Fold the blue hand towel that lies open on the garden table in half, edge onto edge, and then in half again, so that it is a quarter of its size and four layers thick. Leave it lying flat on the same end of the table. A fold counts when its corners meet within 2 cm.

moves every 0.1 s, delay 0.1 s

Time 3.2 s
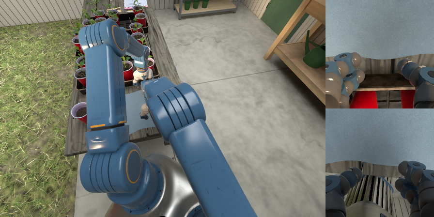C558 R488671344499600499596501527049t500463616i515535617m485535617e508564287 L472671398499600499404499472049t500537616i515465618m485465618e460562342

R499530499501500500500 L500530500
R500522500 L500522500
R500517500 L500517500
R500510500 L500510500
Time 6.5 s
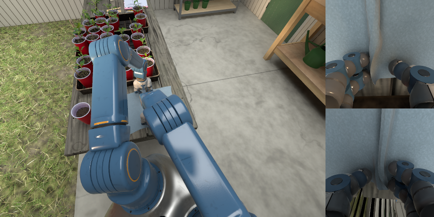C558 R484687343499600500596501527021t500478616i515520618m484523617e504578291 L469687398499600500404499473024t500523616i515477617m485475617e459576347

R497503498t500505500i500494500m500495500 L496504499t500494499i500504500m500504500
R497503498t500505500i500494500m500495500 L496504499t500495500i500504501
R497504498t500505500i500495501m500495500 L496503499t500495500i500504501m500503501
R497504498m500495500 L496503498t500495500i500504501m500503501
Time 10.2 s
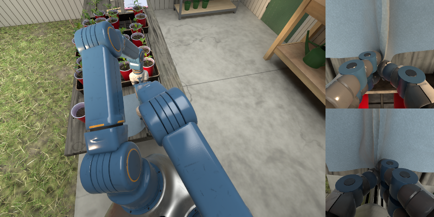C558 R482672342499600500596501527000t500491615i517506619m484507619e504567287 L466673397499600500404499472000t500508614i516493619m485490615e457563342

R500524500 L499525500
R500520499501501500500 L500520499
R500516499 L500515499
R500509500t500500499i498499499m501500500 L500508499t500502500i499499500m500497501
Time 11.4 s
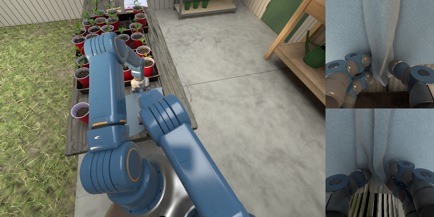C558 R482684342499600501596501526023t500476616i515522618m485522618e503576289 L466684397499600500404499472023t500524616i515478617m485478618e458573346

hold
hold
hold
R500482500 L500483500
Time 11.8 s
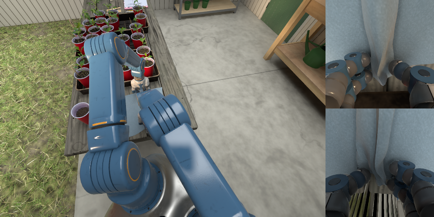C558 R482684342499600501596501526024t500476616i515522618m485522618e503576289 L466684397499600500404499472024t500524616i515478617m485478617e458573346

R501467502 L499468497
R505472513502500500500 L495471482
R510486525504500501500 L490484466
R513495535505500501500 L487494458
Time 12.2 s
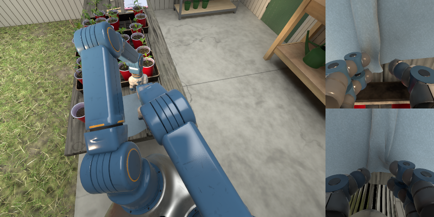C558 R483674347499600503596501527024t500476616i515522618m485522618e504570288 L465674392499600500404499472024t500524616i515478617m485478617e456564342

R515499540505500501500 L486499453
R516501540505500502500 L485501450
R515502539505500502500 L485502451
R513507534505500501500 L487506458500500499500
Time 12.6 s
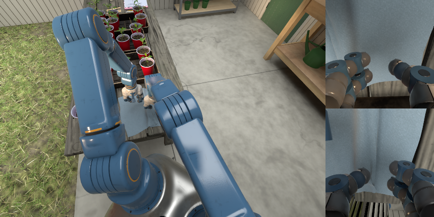C558 R490673364496599510596501527024t500476616i515522618m485522618e510578294 L459674371499600500404499472024t500524616i515478617m485478617e453552335

R510513526504500501500 L490512467
R505519515 L494519482
R502523505 L499522494
R500521501501500500500 L500520499
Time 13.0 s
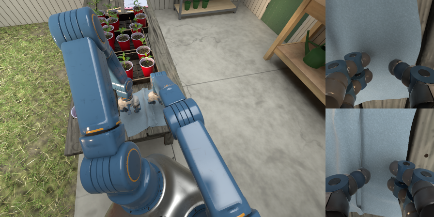C558 R493680373495599514596501527024t500476616i515522618m485522618e515591298 L455680359500600500404500472024t500524616i515478617m485478617e451551334

R499515500 L500515500
R500508499 L499508500
hold
hold
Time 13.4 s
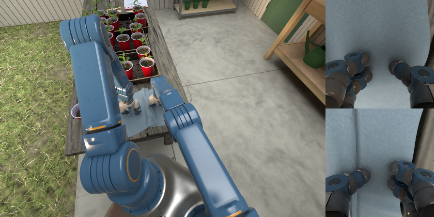C558 R493686373495599515596501527024t500476616i515522618m485522618e516598298 L455686359500600500404500472024t500524616i515478617m485478617e453557338

R499499500
hold
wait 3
R500501500 L500500500
R500502500
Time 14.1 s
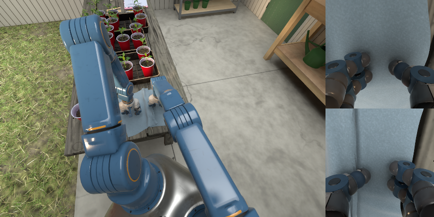C558 R493685373495599515596501527024t500476616i515522618m485522618e516598298 L455686359500600500404500472024t500524616i515478617m485478617e453557338

R500502500 L500501499
R500502500
R500502500
hold
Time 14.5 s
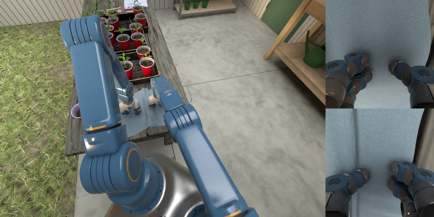C558 R493686373495599515596501527024t500476616i515522618m485522618e516599298 L455686359500600500404500472024t500524616i515478617m485478617e453557338

Rm500501500
hold
L500500500
Rm500501500
hold
R501501500
R508501502 L498500501
R516501504 L495500501
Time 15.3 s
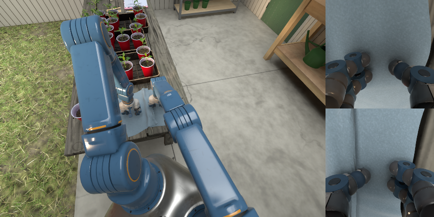C558 R493686373495599515596501527024t500476616i515522618m485522617e516599298 L455686359500600500404500472024t500524616i515478617m485478617e453557338

R520501504 L495501501
R519501504 L495501501
R519502505m500503502 L494501500
R520501505 L494500501
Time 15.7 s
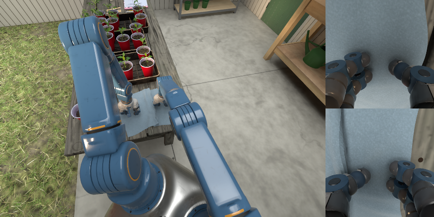C558 R501687375495599515596501527023t500476616i515522618m485521616e520598300 L453686359500600500404500473024t500524616i515478617m485478617e451558338

R521501504 L495500501
R520501505 L495501501
R520502505m499505502 L494502501
R519502504 L494501501
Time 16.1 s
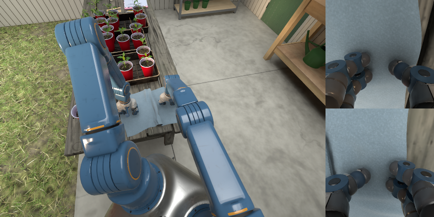C558 R510687378495599515596501527023t500476616i515522618m485520616e525599301 L451687360500600500404500472023t500524616i515478617m485478617e449558338

R520502504m499506503 L495501501
R519501504m499507503 L495501501
R512502503m499508503 Lt500502501
Rm499508503
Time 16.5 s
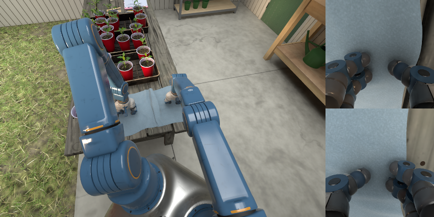C558 R518687380495599515596501527023t500476616i515522618m485520616e530599303 L448687360500600500404500472023t500523615i515478617m485478617e447559337

Rm500508503
Rm500509504
R500500500t500497500i500503499m500513503 L500499500t500505501i500497500m500497500
R500487500t500492501i500509500m500520503 L500486500t500512501i500491500m500491500
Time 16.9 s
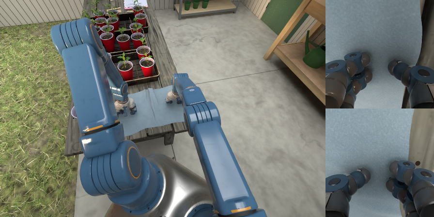C558 R519687380495599515596501527023t500476616i515522618m485521616e531600303 L448687360500600500404500472023t500523615i515478617m485478617e447559337

R500473499t500488500i500513500m500525501 L500472500t500516500i500487500m500487500
R496461496m500512499 L503461503t500511500
R492458491499500500500m500502498 L506459509t500506499
R486463483498500499500m500496499 L513464519
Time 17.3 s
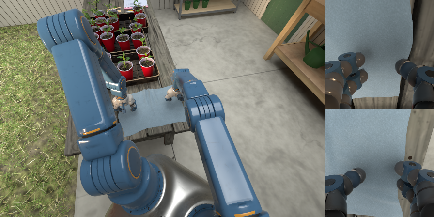C558 R519676379495599515596501527047t500467616i515532618m485540619e530588302 L448676361500600501404500472045t500536616i515469617m485469617e445550331

R480472475497500499500 L519472528
R476479470496499499500m500497500 L523479533
R475483468495499499500 L525484535499500500500
R474488467495500499500 L526488536
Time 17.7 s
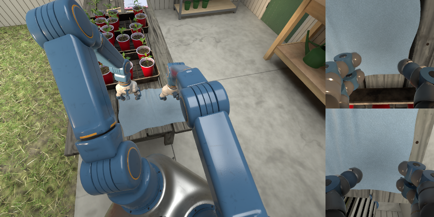C558 R511663369496599511596501527050t500463616i515535618m485537618e524570297 L456663372500600500404500473050t500537616i515465617m485465617e448545328

R473491467496500499500 L526491537500500501500
R472493467496500499500 L526494537
R473495467495500499500 L526495536
R477498471496500499500 L522497532
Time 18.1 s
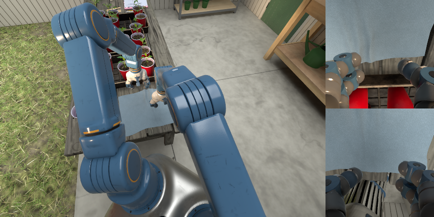C558 R499659354498600505596501527050t500463616i515535618m485536618e516560290 L467658389499600499404499473050t500537616i515465617m485465617e455551335

R482499477497500499500 L517499526
R489499487 L510500514
R496499496 L503500504
hold
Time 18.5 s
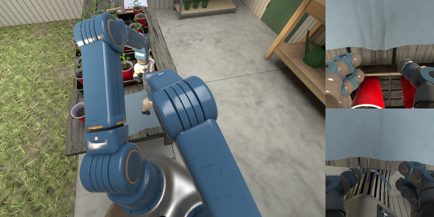C558 R491658344499600501596501527050t500463616i515535618m485536618e510557285 L475658400499600499404499473050t500537616i515465617m485465617e460558340

hold
L482506491
L464513482
L457520478
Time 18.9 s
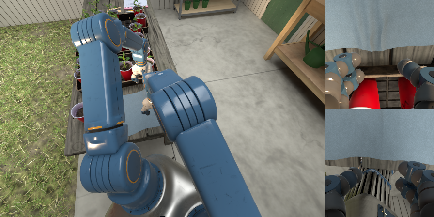C558 R491658344499600500596501527050t500463616i515535618m485536618e510557285 L469660397499600499404499472050t500537616i515465617m485465617e458557339

L460526479500499499500
L469534484
L479538489
L489535494
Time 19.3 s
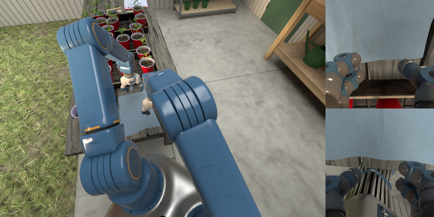C558 R491658344499600500596501527050t500463616i515535618m485536618e510557285 L455673389500600499404500472050t500538616i515465617m485465617e449559338

L497529498
L500522500
L501516500
L500508500
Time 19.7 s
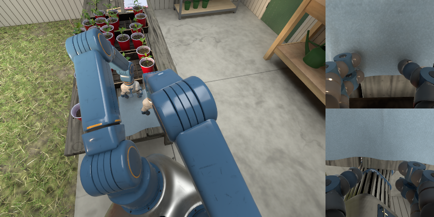C558 R491658344499600500596501527050t500463616i515535618m485536618e510557285 L453685388500600499404500472050t500538616i515465617m485465617e448568342

hold
hold
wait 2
L500501499
hold
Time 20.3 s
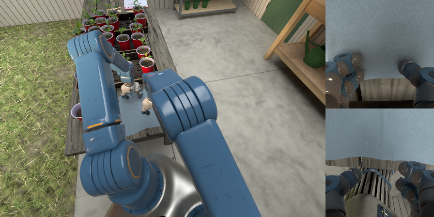C558 R491658344499600500596501527050t500463616i515535618m485536618e510557285 L453686389500600499404500472050t500538616i515465617m485465617e448570342

hold
L500500500
L500501500
L499501499
L497501499500499500500
L495501498500498500500
L494501498500498500500
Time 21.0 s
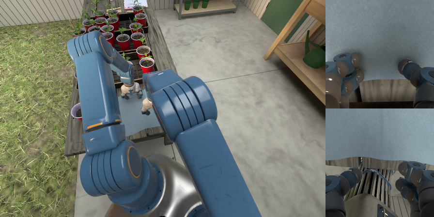C558 R491658344499600501596501527050t500463616i515535618m485536618e510557285 L452687388500600500404500471050t500537615i515464617m485465617e448570343

L494501498500498500500t500499501
L494501498500498501500
L494501497500498501500
L494501497500498500500
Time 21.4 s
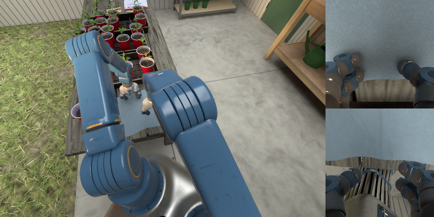C558 R491658344499600501596501527050t500463616i515535618m485536618e510557285 L450687388500600500405500468049t500536616i515464617m485465617e447570342

L494501498t500501500
Lt500502500
R500500500
hold
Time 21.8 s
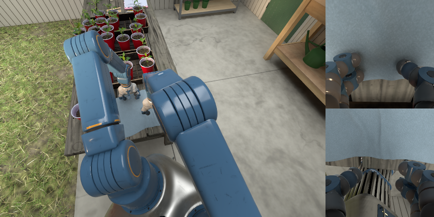C558 R491658344499600501596501527050t500463616i515535618m485536618e510557285 L449687387500600500406500467049t500536616i515464617m485465617e446570342

Lt500502500
hold
L499490500
L500475500
L505462502
L510457505t500499500
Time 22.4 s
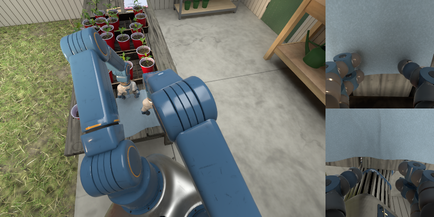C558 R491658344499600500596501527050t500463616i515535618m485536618e510557285 L449682387500600500406500467050t500538616i515464617m485465617e446566340

L519460510500501500500
L530467514
L537475518499502500500
L539480520
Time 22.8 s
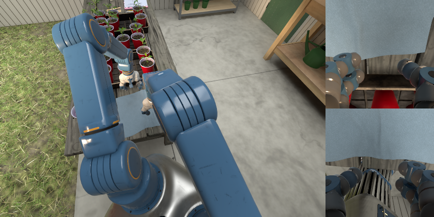C558 R491658344499600500596501527050t500463616i515535618m485536618e510557285 L457665391500600500405500468050t500537616i515464617m485465617e450556337

L537486518500502500500
L532491516
L521496510500501500500
hold
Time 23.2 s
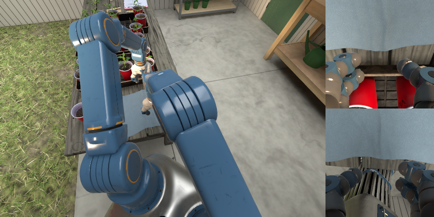C558 R491658344499600500596501527050t500463616i515535618m485536618e510557285 L473658400500600500405500470050t500537616i515464617m485465617e459557339

hold
hold
R501519499499498500500i500498500m500498500 L499519497t500499500i500501500m500501500
R502538499499496500500t500501500m500498499 L498538494500499501500
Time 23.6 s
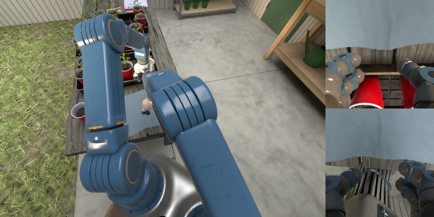C558 R491658344499600500596501527050t500463616i515535618m485536618e510557285 L475658400500600500404500471050t500537616i515464617m485465617e460558340

R502545500t500504499i500496499m500496499 L497545495500498501500t500496499i500503499m500503499
R501541500500498500500t500501500i500499500m500499500 L498542497t500499500i500501500m500501500
R501534499t500503499i500497499m500497499 L499534497t500497500i500503500m500503500
R501526499t500500501i500501500m500500501 L500526498t500500501i500500501m500500501
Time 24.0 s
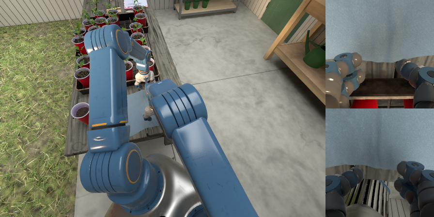C558 R492676344499600499595501531045t500465615i515533617m485533617e509569290 L474676398499600499405499469046t500535615i515466617m485466617e461568344

R500519500 L500520500
R500515500 L500515500t500501500
R500508500 L499507500
Rm500500499
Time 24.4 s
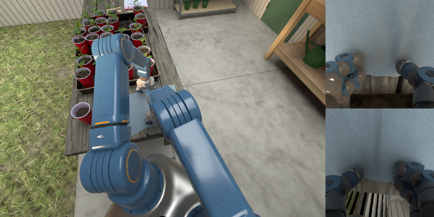C558 R492685344499600499595501532045t500465616i515533617m485533618e509576293 L474686398499600500405499469046t500535616i515466618m485466618e462575347

hold
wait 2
L500500500
R500502499 L500502499
R499504499 L500503499
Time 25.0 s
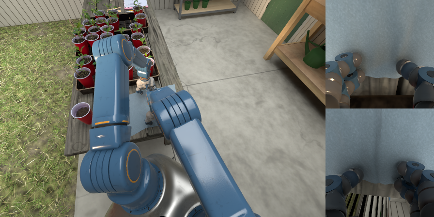C558 R492686344499600499595501532046t500465616i515534617m485533617e509576293 L474686398499600500405499469046t500535616i515466618m485466618e462575347

R499504500 L500503500
R500504500 L500503500i500501499
Rt500499500m500500501 Lm500500499
R500503500 L499504500
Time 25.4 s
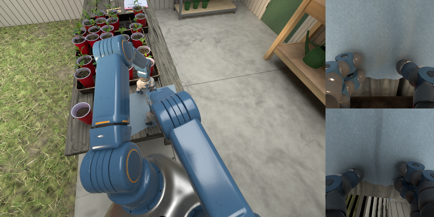C558 R492687344499600500595501532045t500466616i515534617m485533617e509577293 L474687399499600500405499469046t500535616i515466618m485466618e462576347

hold
R500502499m501501501
Ri501500501 Li500499500
Rt500499500 Li500499501m500500501
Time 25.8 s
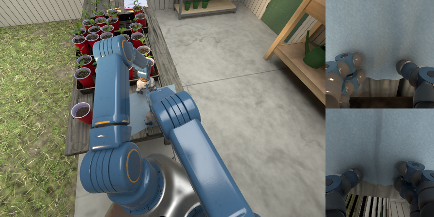C558 R492687344499600500595501532046t500465616i515534617m485533617e509577293 L474687399499600500405499469045t500535616i515467617m485467617e462576347

hold
Lt500501501
R499503500t500505500i500495500m500495500 L499503499t500496500i500504500m500504500
R498503500 L498503498500500500500
R497502499i500494500m500495500 L496504498t500495500i500505500m500505500
R497502498t500505500i500494500m500495500 L496504499t500495500i500505500m500504500
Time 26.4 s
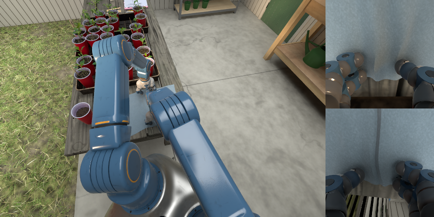C558 R491687344499600500595501532040t500468616i515531618m485530617e508577293 L473687398499600501405499469041t500532616i515469617m485469617e462576347

R497503498t500505500i500495500m500495500 L497503499t500496500m500504500
R497503499t500505500i500494500m500495500 L497503499t500496500i500504500m500504500
R497503498t500505500i500495500m500495500 L497503498t500496500i500504500m500504500
R497503498t500505500i500495500m500495500 L497503498t500496500i500504500m500504500
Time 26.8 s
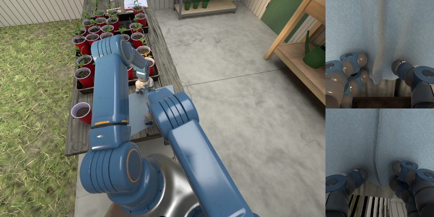C558 R490687344499600500595501532030t500473616i515525618m485525617e508577293 L472687398499600500405499469032t500528615i515473617m485473617e461576347

R496503498t500505500i500495500m500495500 L497503499t500496500i500504500m500504500
R496503498t500505500i500495500m500495500 L497503499t500496501i500504501m500504501
R497503498t500504500i500495500m500495500 L496503498i500504501m500504501
R497504498t500504500i500495500m500495500 L496503498t500496500i500504500m500504500
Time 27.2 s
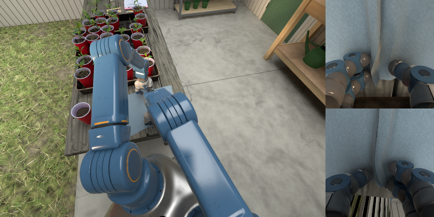C558 R489687343499600500595501532019t500478616i515520617m485520617e507577292 L471687398499600500405499469023t500523615i516477617m485477617e460575347

R497504498t500504500i500495500m500495500 L496504498t500496500i500505500m500505500
R497503498t500504500i500495500m500496500 L496504498t500496500i500505500m500505500
R496503498t500504500i500495501m500495501 L496504498t500496500i500505500m500505500
R496504498t500504500 L496504498t500496501i500505500m500505500
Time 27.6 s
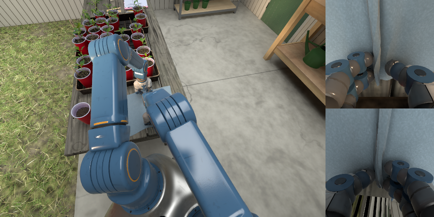C558 R487687343499600500595501532009t500483615i515515617m485515617e506578292 L470687397499600501405499469013t500518615i516482617m485482617e459575347

Rt500504498i500496498m500496498 Lt500496500i500505501m500505500
R498504499t500509495i500492495m500492495 L498503499t500499499i500502499m500502499
Rt500510494i500491496m500492495 Lt500493496i500507497m500507497
Rt500506496i500494498m500495497 Lt500489493i500510494m500510494
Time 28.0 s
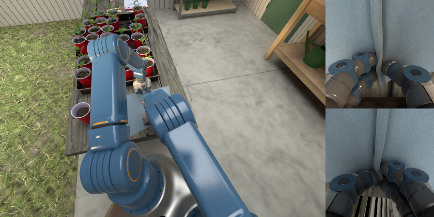C558 R486687343499600500595501532000t500489613i515509615m485509615e505578292 L469687397499600500405499469005t500514615i516488617m485487617e459575346

Rt500503499i500497500m500498499 Lt500491495i500508496m500508496
R500501499t500502499m500499499 Lt500494497i500505497m500505497
Rt500501500i500499500m500499500 Lt500497499i500502499m500503499
Li500501499
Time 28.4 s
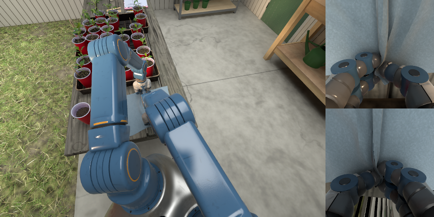C558 R487687342499600500595501532000t500489613i515507616m485508615e506578291 L469687397499600500405499469000t500510612i516492614m485491615e459575347

R500499499m500499500 L500498500t500498499m500502499
R500493499i500499501 L500492500t500499499i499500500m500502499
R500484500 L500484500
R500474500 L500474499t500499500m500501500
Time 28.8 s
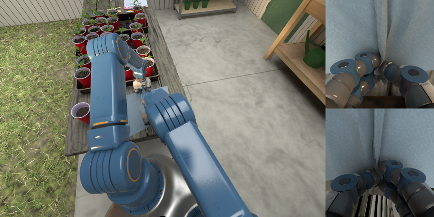C558 R487685342499600499595501532000t500489614i516507617m485509615e506577291 L469685396499600500405499469000t500510613i516492615m485491615e459574346

R500468499 L500468499
R500464500 L500464500
R500469500 L500470500
R500484499 L500484500
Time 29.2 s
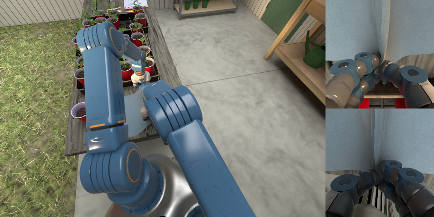C558 R487671342499600500595501532000t500489614i516507618m485509615e507567288 L469671397499600501405499469000t500510613i515491615m485491615e458564342

Li500501500
hold
hold
hold
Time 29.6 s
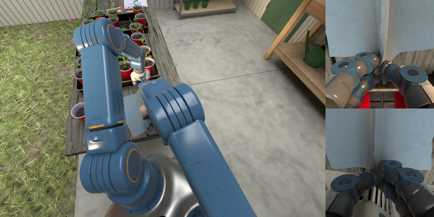C558 R487669342499600499595501532000t500489614i516507618m485509615e507564287 L469669396499600500405499469000t500510613i515491615m485491615e458561341

hold
Li500501501
R500506500 L500506500
R500518500 L500518499
R500526501 L500526500
